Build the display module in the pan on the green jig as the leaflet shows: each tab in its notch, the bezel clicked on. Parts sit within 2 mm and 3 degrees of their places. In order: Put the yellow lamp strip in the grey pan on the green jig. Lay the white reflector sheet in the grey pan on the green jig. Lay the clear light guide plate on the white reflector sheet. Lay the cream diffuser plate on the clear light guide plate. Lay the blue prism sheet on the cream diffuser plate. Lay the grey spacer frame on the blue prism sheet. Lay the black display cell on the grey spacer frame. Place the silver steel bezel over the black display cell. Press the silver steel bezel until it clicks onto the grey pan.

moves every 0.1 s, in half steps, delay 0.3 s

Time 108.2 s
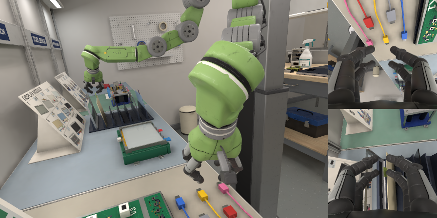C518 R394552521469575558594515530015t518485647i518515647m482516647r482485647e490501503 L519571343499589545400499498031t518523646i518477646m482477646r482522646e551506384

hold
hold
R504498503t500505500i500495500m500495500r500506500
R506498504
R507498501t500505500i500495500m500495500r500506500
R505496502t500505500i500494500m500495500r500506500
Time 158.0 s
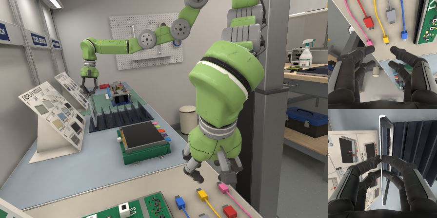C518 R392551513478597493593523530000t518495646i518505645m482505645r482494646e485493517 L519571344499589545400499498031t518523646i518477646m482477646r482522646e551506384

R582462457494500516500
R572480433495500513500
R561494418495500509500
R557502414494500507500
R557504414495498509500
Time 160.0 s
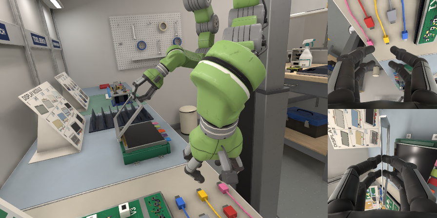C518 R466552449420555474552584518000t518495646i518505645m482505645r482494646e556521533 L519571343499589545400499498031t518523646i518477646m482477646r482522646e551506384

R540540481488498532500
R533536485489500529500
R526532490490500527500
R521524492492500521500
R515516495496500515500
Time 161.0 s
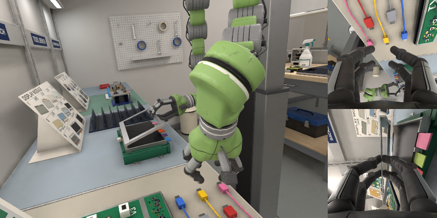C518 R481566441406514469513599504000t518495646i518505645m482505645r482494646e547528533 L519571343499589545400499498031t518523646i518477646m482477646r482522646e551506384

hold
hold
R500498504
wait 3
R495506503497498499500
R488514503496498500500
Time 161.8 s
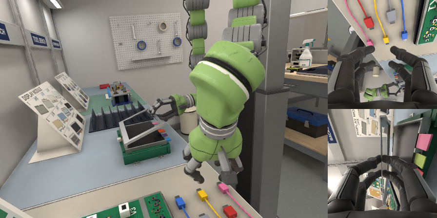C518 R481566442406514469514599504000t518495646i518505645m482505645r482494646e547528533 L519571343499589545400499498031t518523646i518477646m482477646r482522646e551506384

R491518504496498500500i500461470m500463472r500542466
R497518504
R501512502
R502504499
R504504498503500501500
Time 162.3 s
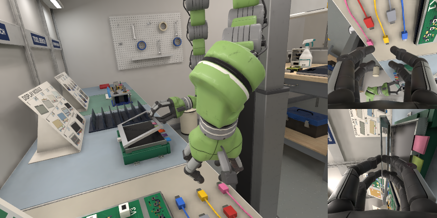C518 R479570442407514467514599502000t518495646i518505645m482505645r482494646e548528532 L519571343499589545400499498031t518523646i518477646m482477646r482522646e551506384

R504506500505500502500
R503506501505500497500
R502506504505500491500
R503508505506500484500
R504508505506500480500
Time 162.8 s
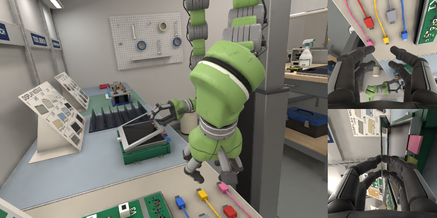C518 R479572441407515468514599505000t518495646i518505645m482505645r482494646e548529531 L519571343499589545400499498031t518523646i518477646m482477646r482522646e551506384

R505510506505500478500
R506512504507500477500
R506512504507500477500
R504510505508500479500
R504508503505500482500t500528481i500459468m500461470r500540467
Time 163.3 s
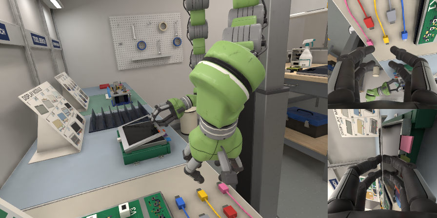C518 R480575442411534469532594511000t518495645i518506646m482506645r482495645e549527533 L519571343499589545400499498031t518523646i518477646m482477646r482522646e551506384

R504506503505500487500
R502502504503500492500
R502500504m500460468r500539468
hold
hold
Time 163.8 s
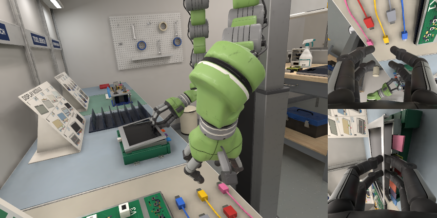C518 R480578442417547471544588515000t518496645i518506646m482507646r482496645e550526533 L519571343499589545400499498031t518523646i518477646m482477646r482522646e551506384

hold
R501498502
R501496502t500526482i500458467m500459468r500539470
Ri500458465
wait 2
Rt500514493i500475486m500476487r500522488
Rt500500501i500499500m500499500r500501500
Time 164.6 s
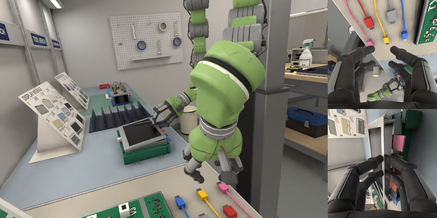C518 R480577442417547471544588515000t518496644i518506646m482507646r482496645e550526533 L519571343499589545400499498031t518523646i518477646m482477646r482522646e551506384

Rt500499500i500501500m500501500r500499500
Rt500499499i500501499m500501499r500499499
Rt500499499i500501499m500500499r500499499
Rt500498499i500501499m500501499r500498499
Rt500498500i500502500r500498500
R504500503t500498500i500502500m500501500
Rt500499500m500501500
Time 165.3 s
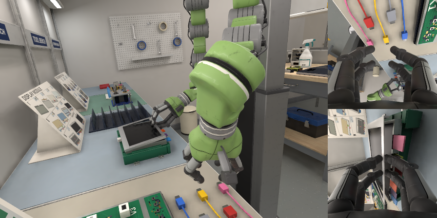C518 R480577442417547471545588515000t518493645i518509647m482510647r482493645e550526533 L519571343499589545400499498031t518523646i518477646m482477646r482522646e551506384

Rt500501500i500503500
hold
R506500504i500504501
R510502506498502501500
R512502507
R514502507500500500500i500505502
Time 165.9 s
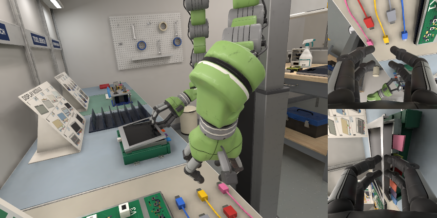C518 R481577442417547471545588515001t518492645i518509646m482511646r482491645e550526534 L519571343499589545400499498031t518523646i518477646m482477646r482522646e551506384

R516502506
R521500508
R527494510
R522492509t500499500i500501499m500501500r500499500
R511494506t500497501i500500499r500498501
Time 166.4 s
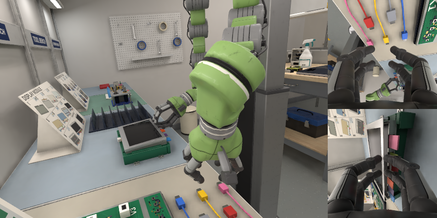C518 R484578443417547471545588515004t518492645i518512647m482511646r482491645e549526535 L519571343499589545400499498031t518523646i518477646m482477646r482522646e551506384

Ri500499499r500497501
Rt500497501r500497501
Rt500498501r500498501
hold
R501498502t500496500i500503500m500504500r500496500
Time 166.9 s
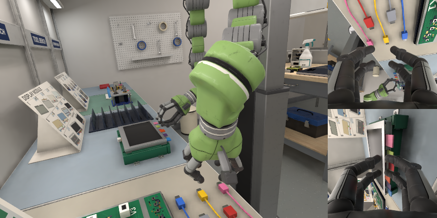C518 R488577444417547471545588515008t518489646i518513646m482512646r482489646e548525537 L519571343499589545400499498031t518523646i518477646m482477646r482522646e551506384

R500486500503500492500t500490500i500509500m500510500r500491500
R499472498506500484500t500486500i500514500m500514500r500486500
R500460496507500477500t500483500i500517500m500517500r500483500
R499452494509500472500t500483500i500518500m500518500r500482500
R496450491510500469500t500483500i500518500m500519500r500481500
R490454487510500469500t500483500i500518500m500519500r500481500
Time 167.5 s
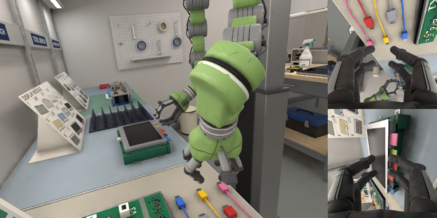C518 R487572443422557473554582518036t518473646i518526647m482525646r482475646e549524537 L519571343499589545400499498031t518523646i518477646m482477646r482522646e551506384

R482470484512500468500t500483500i500518500m500519500r500481500
R472486482511500466500t500482500i500519500m500518500r500482500
R465498481511500466500t500483500i500519500m500518500r500482500
R463502482511500466500t500487501i500515500m500514500r500485500
R461502483512500468500t500492500
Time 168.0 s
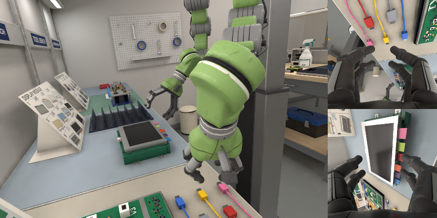C518 R484564439443580480576560525092t518446647i518554647m482554647r482446647e549522525 L519571343499589545400499498031t518523646i518477646m482477646r482522646e551506384

R460502481512500468500t500496500
R463506482511502466500m500501500
R466508483509502467500
R471516485509500472500
R474524488508500474500
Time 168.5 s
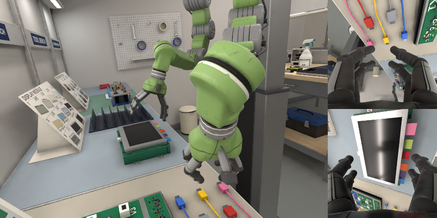C518 R474566434471595489590531530121t518431647i518569647m482568647r482431647e537519504 L519571343499589545400499498031t518523646i518477646m482477646r482522646e551506384

R478528491507500477500
R481526493506500480500
R487522495505500482500
R492514497503500488500
R496506500
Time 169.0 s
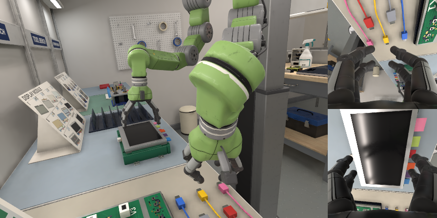C518 R467574430495600497595506531122t518431647i518569647m482568647r482431647e523514491 L519571343499589545400499498031t518523646i518477646m482477646r482522646e551506384

R499500503500500500500
hold
R504498503
R504502503
R504508503
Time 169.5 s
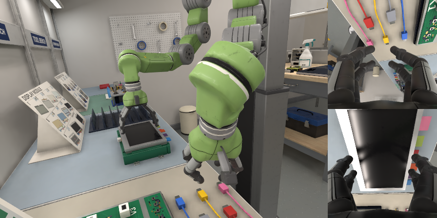C518 R466576429501600499595500531122t518431647i518569647m482568647r482431647e520512488 L519571343499589545400499498031t518523646i518477646m482477646r482522646e551506384

R504516503
R504516503
R504514505
R504512503
R504510503
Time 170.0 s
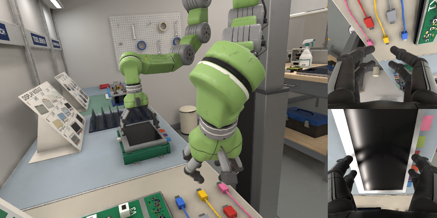C518 R467579430501600499595500531122t518431647i518569647m482568647r482431647e520513488 L519571343499589545400499498031t518523646i518477646m482477646r482522646e551506384

R502510504t500501500
R502512504
R502516504i500499500
R504518503
R504518505502500499500i500498500m500499500
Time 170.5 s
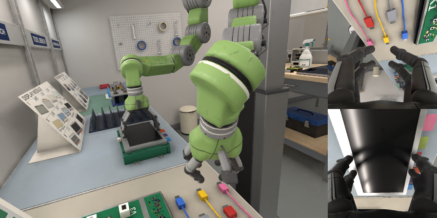C518 R467580430500600498595500532122t518431647i518570647m482569647r482431647e520514489 L519571344499589545400499498031t518523646i518477646m482477646r482522646e551506384

R504516505r500500499
R504504505
R504488505i500497501m500498501
R503472505t500501500
R502460504i500499500
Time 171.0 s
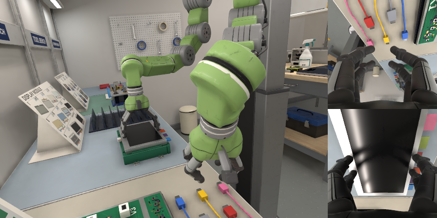C518 R467580430500600499595500532122t518431646i518569646m482569646r482431646e520514488 L519571343499589545400499498031t518523646i518477646m482477646r482522646e551506384

R504472505i500501500r500500501
Rm500501500
R501498502
hold
hold
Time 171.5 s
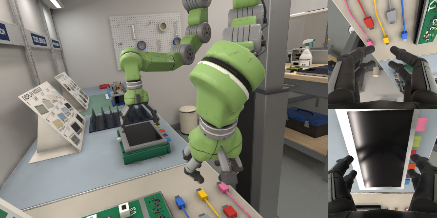C518 R467575430500600499595500531120t518432647i518568646m482568647r482431647e521513489 L519571344499589545400499498031t518523646i518477646m482477646r482522646e551506384

hold
R502474504
R507450510
R524442528e518482520
R542442547
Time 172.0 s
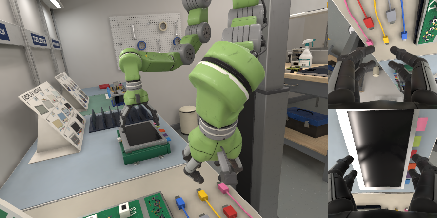C518 R467573430500600499595500532121t518432647i518569646m482569647r482432647e521512489 L519571343499589545400499498031t518523646i518477646m482477646r482522646e551506384

R551446556
R549450557
R541460549
R530470537
R516484521
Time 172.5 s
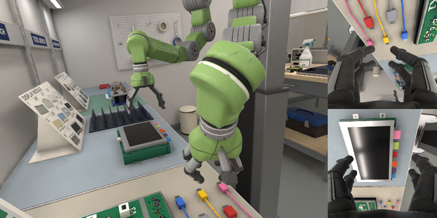C518 R477558441499600498595501531121t518432647i518569646m482569647r482432647e530509499 L519571344499589545400499498031t518523646i518477646m482477646r482522646e551506384

R506496508
hold
hold
hold
hold
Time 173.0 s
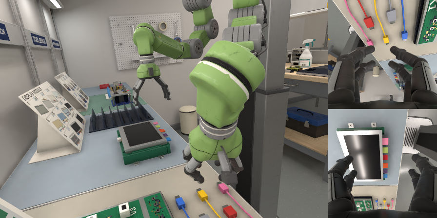C518 R480554446500600499595500531121t518432647i518569646m482569647r482432647e533508503 L519571343499589545400499498031t518523646i518477646m482477646r482522646e551506384

R504500505
hold
hold
hold
hold
hold
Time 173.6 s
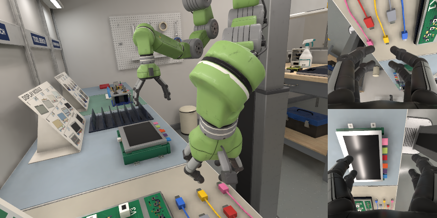C518 R481554446500600499595500531121t518432647i518569646m482569647r482432647e533508503 L519571343499589545400499498031t518523646i518477646m482477646r482522646e551506384

hold
hold
hold
hold
hold
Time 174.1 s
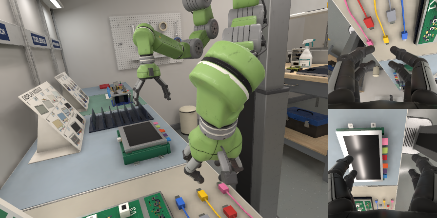C518 R481554446500600499595500531121t518432647i518569646m482569647r482432647e533508503 L519571343499589545400499498031t518523646i518477646m482477646r482522646e551506384

hold
hold
hold
hold
hold
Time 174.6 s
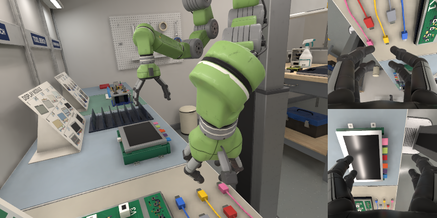C518 R481554446500600499595500531121t518432647i518569646m482569647r482432647e533508503 L519571343499589545400499498031t518523646i518477646m482477646r482522646e551506384

done
